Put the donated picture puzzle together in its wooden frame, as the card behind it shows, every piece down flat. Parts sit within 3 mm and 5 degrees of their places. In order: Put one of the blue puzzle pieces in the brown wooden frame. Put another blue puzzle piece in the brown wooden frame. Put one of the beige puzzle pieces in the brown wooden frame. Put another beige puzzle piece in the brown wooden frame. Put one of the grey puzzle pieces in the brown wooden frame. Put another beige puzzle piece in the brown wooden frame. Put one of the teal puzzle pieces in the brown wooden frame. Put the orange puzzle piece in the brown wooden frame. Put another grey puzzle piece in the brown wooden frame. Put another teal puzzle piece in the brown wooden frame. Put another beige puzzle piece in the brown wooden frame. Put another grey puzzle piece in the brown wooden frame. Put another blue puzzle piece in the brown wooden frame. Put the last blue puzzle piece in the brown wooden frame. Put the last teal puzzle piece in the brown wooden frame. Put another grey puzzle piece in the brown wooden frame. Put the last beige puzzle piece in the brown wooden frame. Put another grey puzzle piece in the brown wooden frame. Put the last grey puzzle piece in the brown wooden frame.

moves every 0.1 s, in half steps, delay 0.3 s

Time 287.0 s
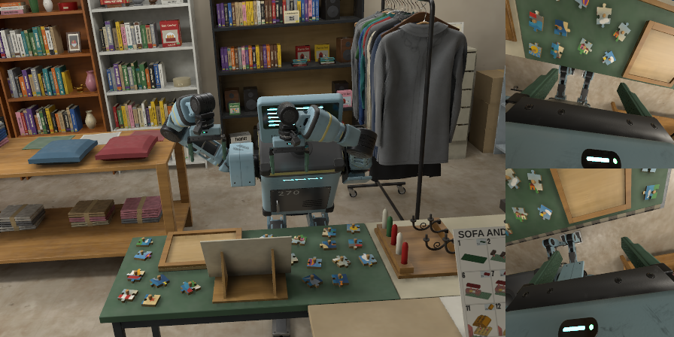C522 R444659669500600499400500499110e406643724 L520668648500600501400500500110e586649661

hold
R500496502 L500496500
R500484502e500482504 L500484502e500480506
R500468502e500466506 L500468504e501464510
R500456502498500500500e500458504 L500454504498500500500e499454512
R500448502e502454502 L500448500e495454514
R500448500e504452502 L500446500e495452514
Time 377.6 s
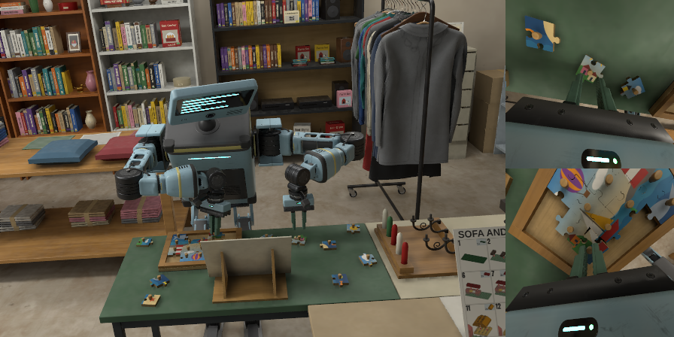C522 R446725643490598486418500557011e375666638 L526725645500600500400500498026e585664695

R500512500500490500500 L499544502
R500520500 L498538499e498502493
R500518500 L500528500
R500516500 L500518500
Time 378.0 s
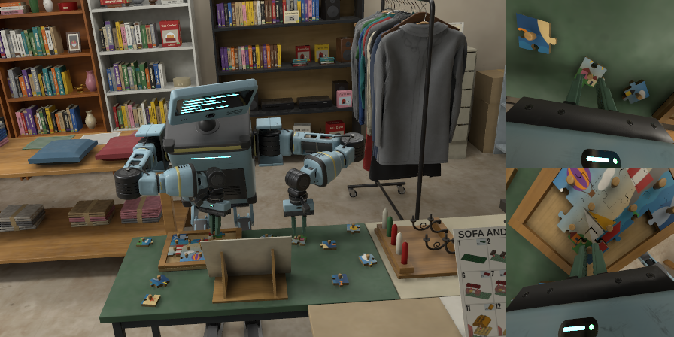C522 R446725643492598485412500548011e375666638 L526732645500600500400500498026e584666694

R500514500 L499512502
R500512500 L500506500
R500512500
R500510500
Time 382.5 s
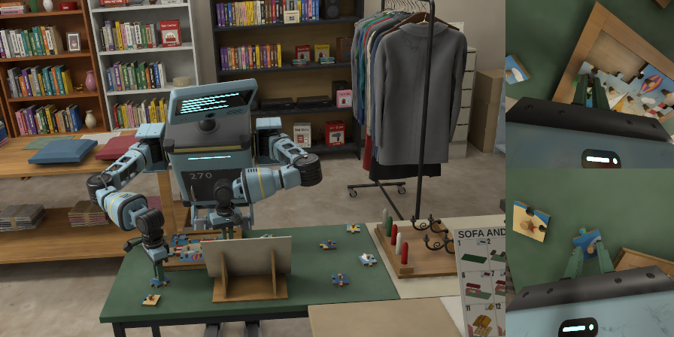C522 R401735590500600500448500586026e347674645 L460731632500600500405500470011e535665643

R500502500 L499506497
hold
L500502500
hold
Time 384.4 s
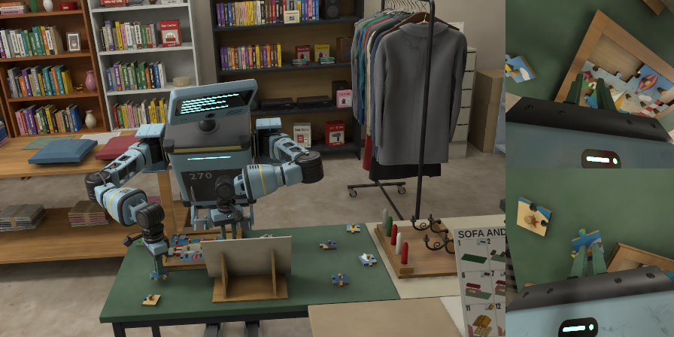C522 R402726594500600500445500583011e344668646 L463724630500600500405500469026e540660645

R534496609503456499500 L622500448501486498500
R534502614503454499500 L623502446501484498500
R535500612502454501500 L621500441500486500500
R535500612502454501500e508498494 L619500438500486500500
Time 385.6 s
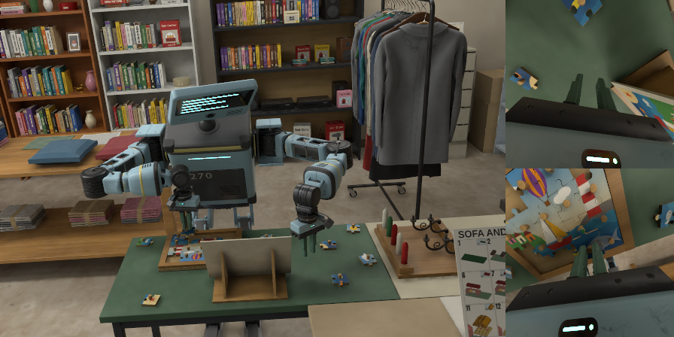C522 R420722653500600499401500514011e344668646 L536722593500600501419500441026e566662663

L537510466499494497500
L521510482
L508506490
hold
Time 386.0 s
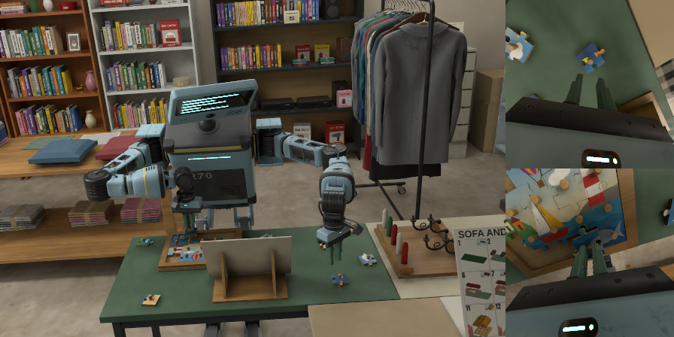C522 R421725655500600500401500511011e344670646 L552723582500600500424500435026e560663657

hold
L498502499
hold
hold
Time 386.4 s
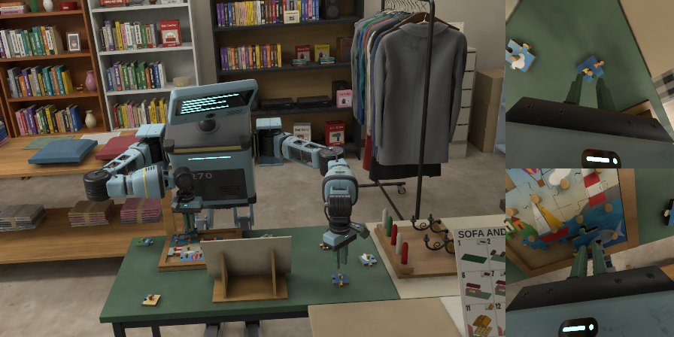C522 R421725655500600500401500511011e344670646 L554724580500600500424500435026e559664656

R501498498495504496500 L500518500
R499498496491508490500 L500536500
R499498497 L499546502
L498542499
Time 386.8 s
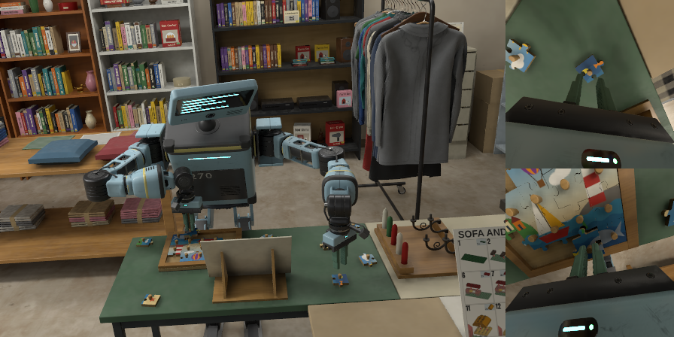C522 R421725655501600500401501512011e344669646 L554725580500600500424500435026e559664656

L500534500
L500524500
L500516500
L500508500
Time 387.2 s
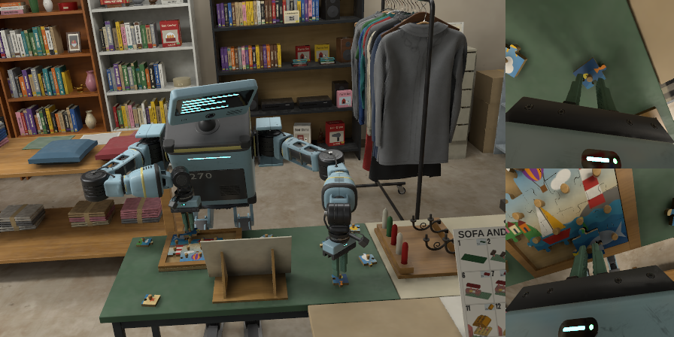C522 R421725655505600496401505515011e342670647 L554733580500600500424500435026e558668656

hold
L502502501
hold
hold
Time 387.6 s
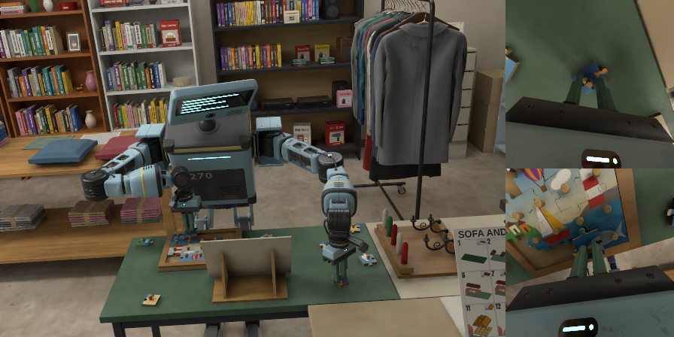C522 R421725655504600496401505515011e342670647 L554737580500600500424500435026e558670656

R500510500497500501500
R500518500
R500520500
R500518500
R502514501
R500514500
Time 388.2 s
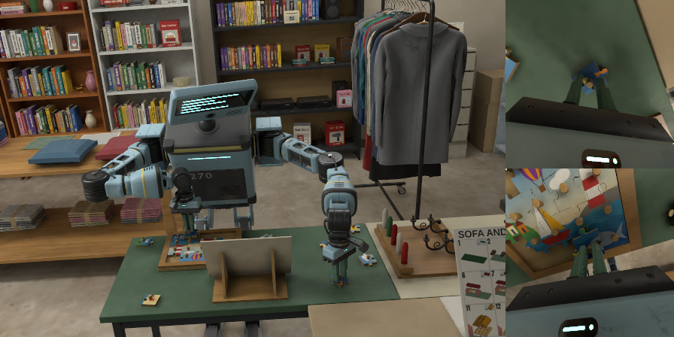C522 R421727655504600495401505515011e342671647 L554737580500600500424500435026e558670656

R500520500
R500522500
R500520500
R498518499
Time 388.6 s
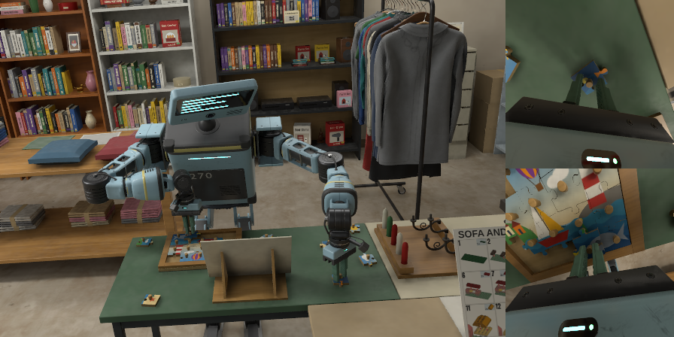C522 R421729655504600494401504514011e343672647 L554737580500600500424500435026e558670656

hold
hold
R498504499
R498492499
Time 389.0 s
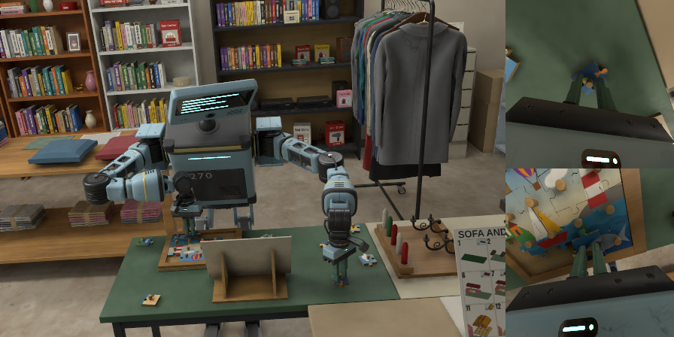C522 R421730655503600494401504514011e343673647 L554737580500600500424500435026e558670656

R500480500
R500474500
R500482500
R500492500
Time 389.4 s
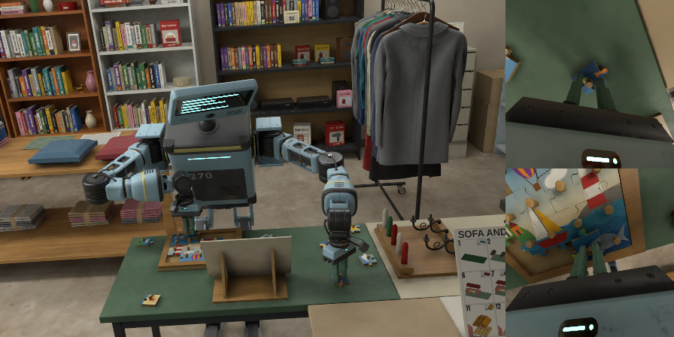C522 R421729655504600495401505515011e343673647 L554737580500600500424500435025e558670656

R500496500
hold
hold
hold
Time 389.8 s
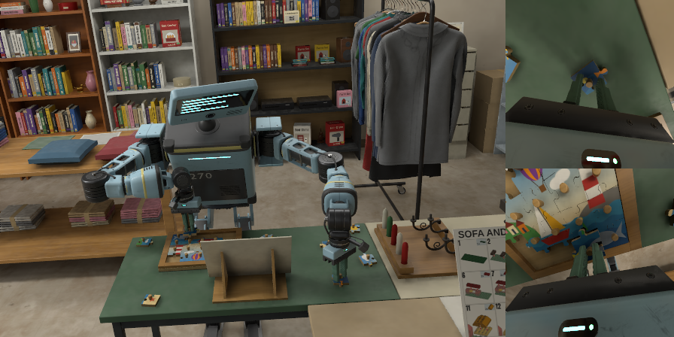C522 R421726655504600495401505515011e342671647 L554737580500600500424500435026e558670656

R502510501
R501518503501498503500
R501520503
R500516500502500501500
R501514498e502502501
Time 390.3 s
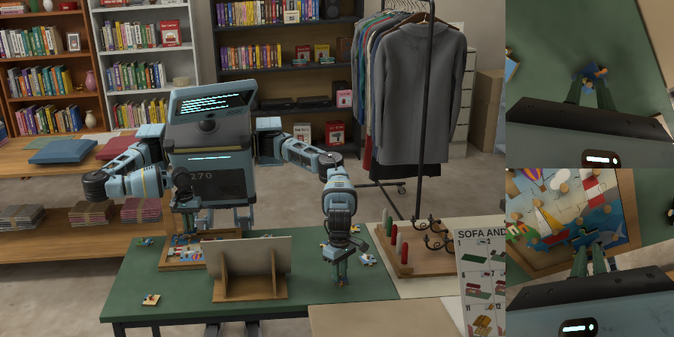C522 R421726655504600495401505515011e343671647 L554737580500600500424500435026e558670656

R501512498
hold
hold
hold
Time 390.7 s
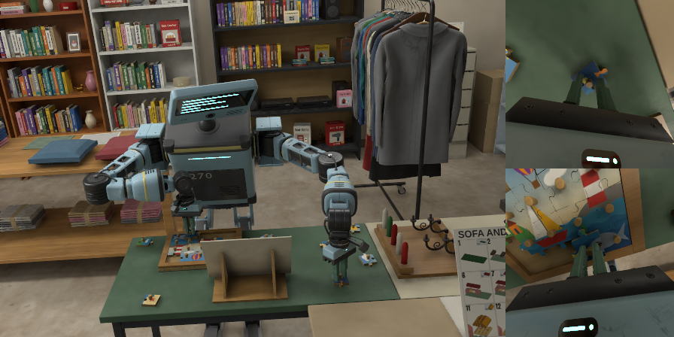C522 R421730655503600496401503514011e343673647 L554737580500600500424500435026e558670656

R500500500500498500500
hold
R500500500500500500500
R499500502500502500500
hold
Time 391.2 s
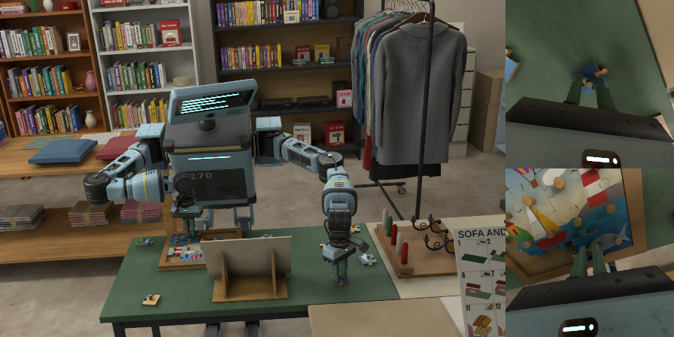C522 R421731655503600496401503513011e343673647 L554737580500600500424500435026e558670656

R500500500500502500500
R499500497
R501506498
R501510498500498500500
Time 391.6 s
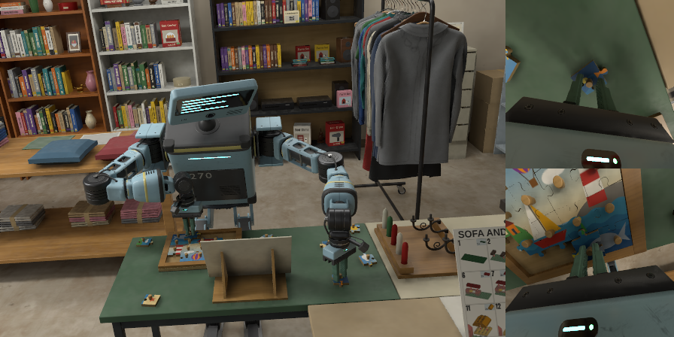C522 R421731655503600496401503514011e343673647 L554737580500600500424500435026e558670656

R502510501
R500508500
hold
hold
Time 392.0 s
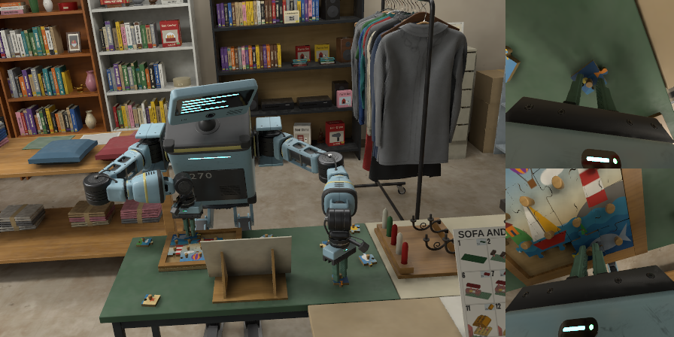C522 R421732655503600496401503514011e343674647 L554737580500600500424500435026e558670656

R499504502500500500515 L500502500500500500475
hold
L500502500
hold
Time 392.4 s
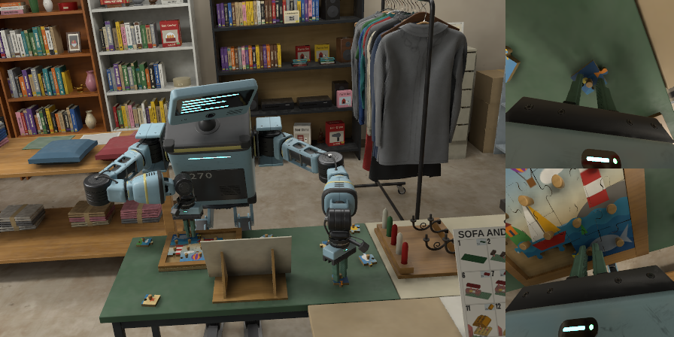C522 R421733655503600496401503514011e343674647 L554737580500600500424500435025e558670656

R498500499 L500498500
R498486499 L500484500
R496468499 L498466499500498500500
R485452501500506500500 L487450508500494500500
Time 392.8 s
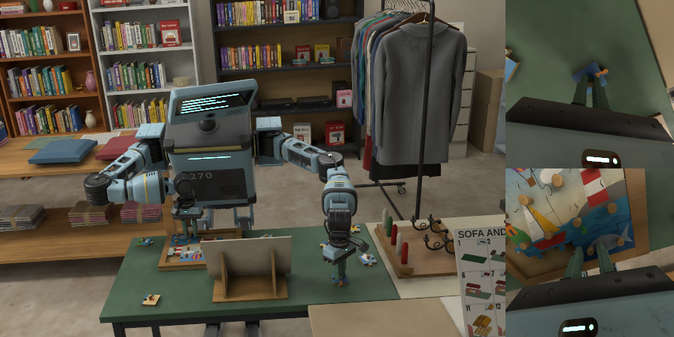C522 R421733655503600496401503514026e343674647 L554737580500600500424500435011e558670656

R466448501500516500500 L470444519500490500500
R438466501502528501500 L448444533500482500500e524466521
R412488503504538501500 L426454546501472503500e526470524
R391500504504548501500e396492580 L409474559501466503500e524480523
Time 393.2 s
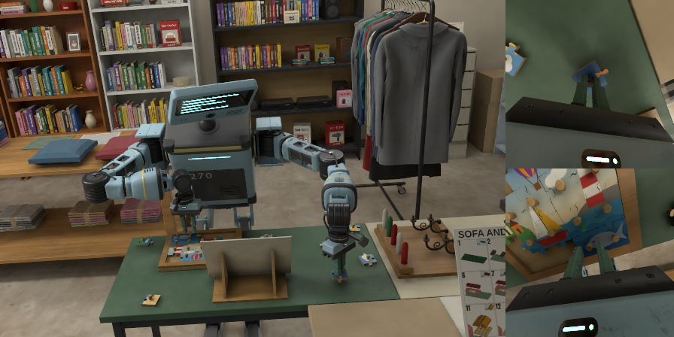C522 R419725655503600496402503517026e339669648 L552729581501600500426500432011e560665658

R380500504503552503500e391492599 L398492566501462503500
R384500504503550503500e401492607 L392498566499460502500
R395502503504546501500e420492606 L393502568502460501500
R416504502504536501500 L393502568502460501500
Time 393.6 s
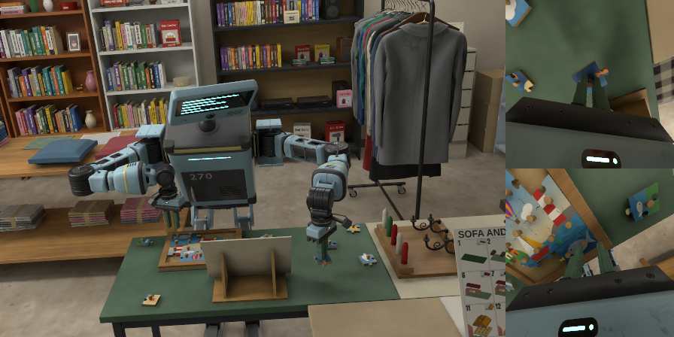C522 R398722656501600497412503547026e318667665 L535721592500600500442500418011e565660663

R440506502504526501500 L391502568501460503500
R464510500502516501500 L393502570501460503500
R482508498499510502500 L393502568501460503500e469490472
R492504499 L393500568502460501500e458492464
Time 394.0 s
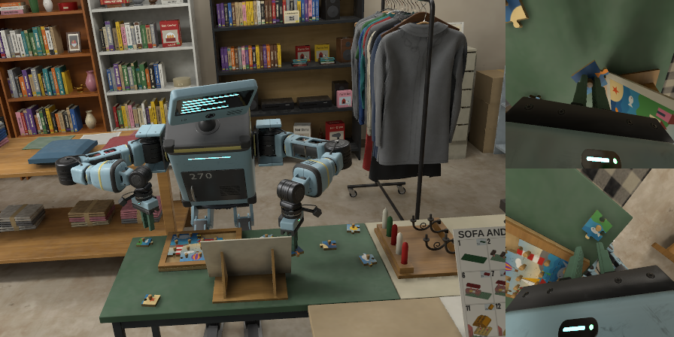C522 R378723657500600500430501571026e304666684 L512721606501600499469500405011e564660661

L393500568502458501500e449496459
L393502568499458502500e444494459
L393500568499460502500
L394498566501460503500
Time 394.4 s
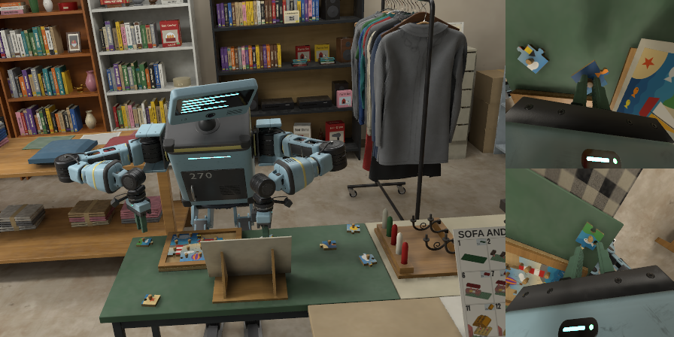C522 R374724657500600500435500576026e303666687 L492721619500600500495500400011e558658656

L395504569502460501500
L394500566500460500500e400492458
R500500500 L396500567500460500500
L404498562499462502500
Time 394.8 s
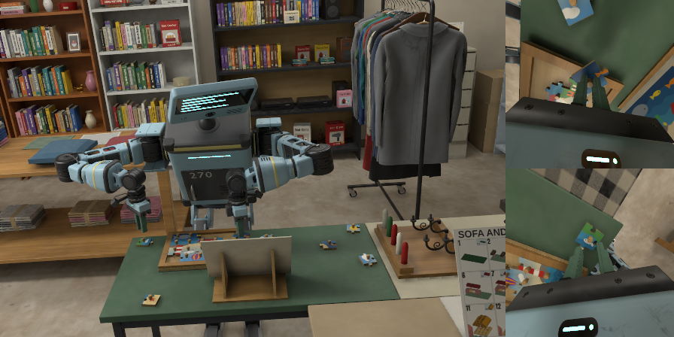C522 R374724657499600500435500576026e303666687 L466721636500600500529500404011e539658644

L415500555501466503500
L432510542502474501500
L451518531500480500500
L470522519499488502500
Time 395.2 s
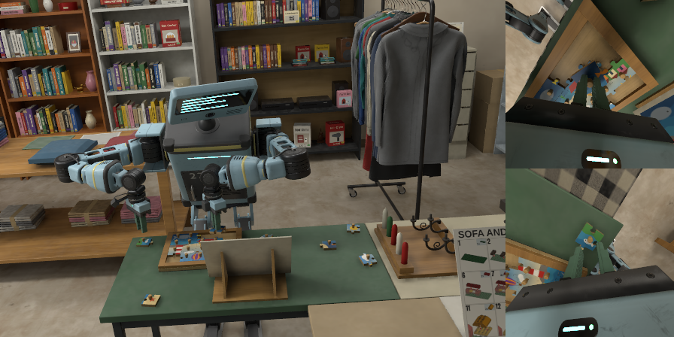C522 R374724657499600500435500576026e303666687 L444721649500600499555499416011e517657638

L483520511499494502500
L494512504
hold
hold
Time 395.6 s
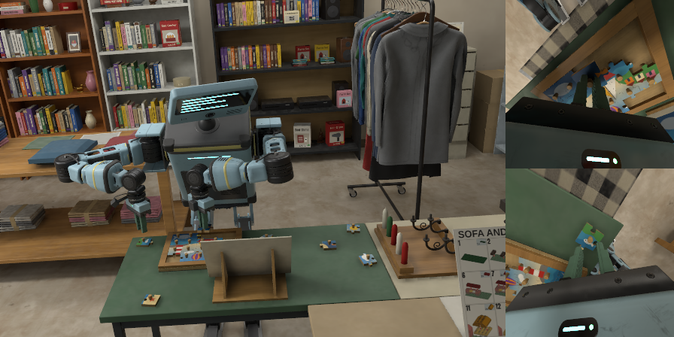C522 R374724657499600500435500576026e303666687 L434725655500600500565500424011e508660637

L500510500500496500500
L500518500500490500500e498504499
L500520500e498504499
L501516498
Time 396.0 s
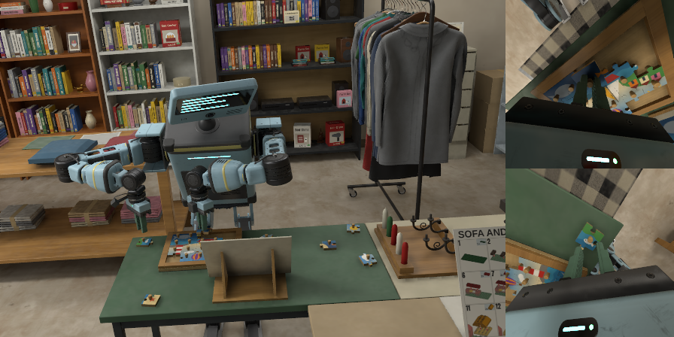C522 R374724657500600500435500576026e303666687 L434726656500600500566500425011e508661637

L500514500
L500512500
L500512500
L500512500
